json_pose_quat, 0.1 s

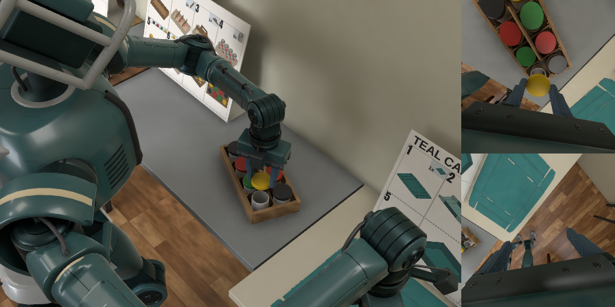R 500 -344 343, 0 0 -100, 0 -100 0, 110. L 415 131 124, 0 0 -100, 86 -50 0, 46. Base. Camera 269 -727 1124, 6 68 -73, 100 -8 1
{"right": {"position": [0.500, -0.344, 0.343], "rotation": [0.000, -1.000, 0.001, 0.000], "gripper": 0.110}, "left": {"position": [0.415, 0.131, 0.124], "rotation": [0.000, -0.867, -0.499, -0.001], "gripper": 0.046}, "base": [0.000, 0.000, 0.000]}

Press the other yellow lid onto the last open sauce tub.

{"left": {"position": [0.415, 0.132, 0.124], "rotation": [-0.001, -0.867, -0.499, -0.001], "gripper": 0.038}}
